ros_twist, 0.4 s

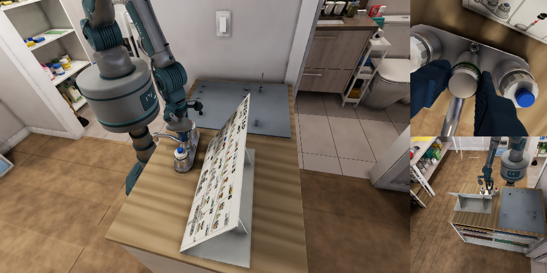R 444 -276 95, 0 0 -100, 13 -99 0, 34. Base. Camera 694 -761 615, -23 68 -70, 97 24 -8

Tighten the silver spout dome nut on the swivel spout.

twist: {linear: {x: -0.014, y: 0.000, z: 0.000}, angular: {x: 0.00, y: 0.00, z: -0.70}}
gripper: {position: 0.026}
cmd_vel: {linear: {x: 0.000, y: 0.000}, angular: {z: 0.000}}
